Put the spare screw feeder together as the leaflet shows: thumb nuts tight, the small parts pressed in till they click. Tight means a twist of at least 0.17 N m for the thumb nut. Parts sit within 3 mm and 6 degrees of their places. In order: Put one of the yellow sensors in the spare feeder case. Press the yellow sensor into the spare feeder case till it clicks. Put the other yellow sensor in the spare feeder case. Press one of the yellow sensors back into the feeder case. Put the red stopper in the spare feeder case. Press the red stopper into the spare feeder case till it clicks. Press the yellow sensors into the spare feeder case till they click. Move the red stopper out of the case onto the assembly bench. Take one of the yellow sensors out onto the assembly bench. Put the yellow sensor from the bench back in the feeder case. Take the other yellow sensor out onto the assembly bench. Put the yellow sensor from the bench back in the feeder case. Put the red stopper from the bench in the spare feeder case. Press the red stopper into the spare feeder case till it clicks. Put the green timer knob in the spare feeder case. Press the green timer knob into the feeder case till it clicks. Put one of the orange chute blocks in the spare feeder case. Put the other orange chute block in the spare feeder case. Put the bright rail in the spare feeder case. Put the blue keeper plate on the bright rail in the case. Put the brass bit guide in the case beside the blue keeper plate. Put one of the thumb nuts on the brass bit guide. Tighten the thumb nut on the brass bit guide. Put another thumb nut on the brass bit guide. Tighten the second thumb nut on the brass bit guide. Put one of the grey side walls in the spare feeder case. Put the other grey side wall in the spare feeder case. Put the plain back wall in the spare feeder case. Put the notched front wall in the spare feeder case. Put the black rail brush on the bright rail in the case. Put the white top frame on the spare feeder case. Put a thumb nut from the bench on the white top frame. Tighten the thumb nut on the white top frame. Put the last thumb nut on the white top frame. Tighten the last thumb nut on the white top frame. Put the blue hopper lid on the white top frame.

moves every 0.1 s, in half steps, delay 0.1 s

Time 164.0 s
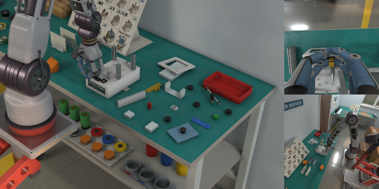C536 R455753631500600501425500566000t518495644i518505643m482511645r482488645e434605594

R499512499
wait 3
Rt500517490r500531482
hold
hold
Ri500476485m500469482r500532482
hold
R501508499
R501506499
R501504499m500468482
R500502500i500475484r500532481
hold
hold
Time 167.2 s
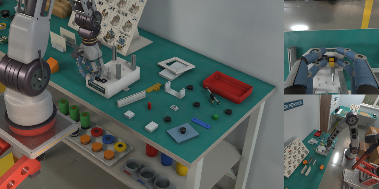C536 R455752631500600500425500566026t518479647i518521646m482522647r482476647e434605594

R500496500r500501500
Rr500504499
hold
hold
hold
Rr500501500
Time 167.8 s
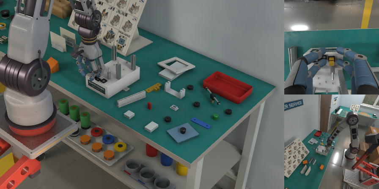C536 R455751631500600500425500566026t518479647i518521646m482522647r482479647e433604593

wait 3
R500492500
R500480500
R500458500
R503440500500502500500
R510424506500510500500
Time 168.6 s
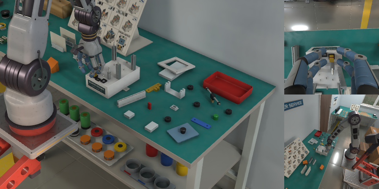C536 R455744631500600500425500566026t518479647i518521646m482522647r482479647e430601587

R522422517500518500500
R536428529500526500500
R542442537500532500500
R539462540500536500500
R534480540500538500500
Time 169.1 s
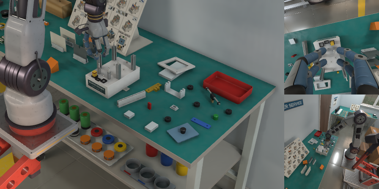C536 R463728638500600501442499581026t518479647i518521646m482522647r482479647e427599580

R531492541500538500500
R531498541500538500500
R529500539500538500500
R528502538500538500500
R526502540500538500500
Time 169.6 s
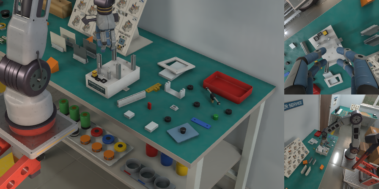C536 R471727647500600500472500596026t518479647i518521646m482522647r482479647e432602587

R529502539500538500500
R529500539500538500500
R529498539501538499500
R528498538500538500500
R528500538500538500500
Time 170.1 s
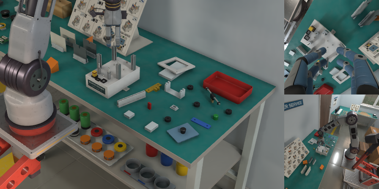C536 R478727657500600500504500600026t518479647i518521646m482522647r482479647e437606595

R526500540500538500500
R526500540501538499500
R528500541501538499500
R528502538500538500500
R526502540500538500500
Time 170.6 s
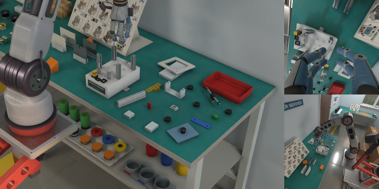C536 R485727667500600500537500593026t518479647i518521646m482522647r482479647e442611602

R526504540500536500500
R525516541500534500500
R525534544501532499500
R522556544501526499500
R521570540500520500500
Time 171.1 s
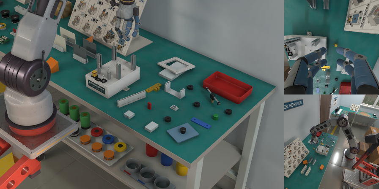C536 R491733677500600500562500579026t518479647i518521646m482522647r482479647e448618611

R516582530500514500500
R510584522501510499500
R502582510
R499572501
R498554496
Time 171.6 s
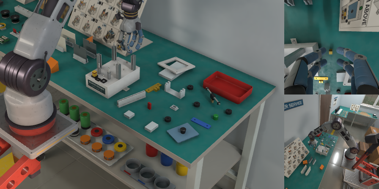C536 R494753682501600500567500574026t518479647i518521646m482522647r482479647e454629621

R499534499
R500516500
hold
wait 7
R500502500499500501500
R500506500499502501500t500501500i500499500m500498500r500501500
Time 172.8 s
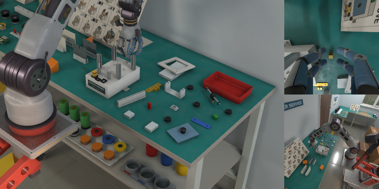C536 R494757682501600500567499574026t518479647i518521646m482522647r482479647e455632623

R501514499497504503500
R500520497497506503500r500502500
R500524497496508504500t500501500r500501500
R501524499497506503500
R501526499
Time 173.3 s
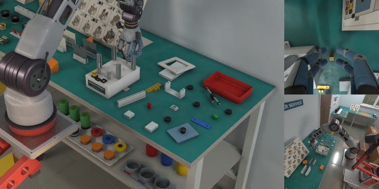C536 R493761681498600498571503571024t518480647i518520646m482520647r482480647e457635625

R501522499
R500516500
R501510501
R500506500
R500502500
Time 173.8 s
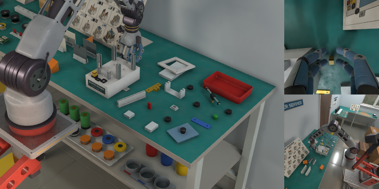C536 R494766681498600497571504571023t518481647i518520646m482520647r482480647e458637626

hold
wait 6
R500502500500504500500t500502500i500498500m500498500r500502500
R501502501500506500500t500505499i500493498m500492498r500508498
Rt500501500i500499500m500499500r500501500
R500500500500502500500t500503500i500498500m500497500r500503500
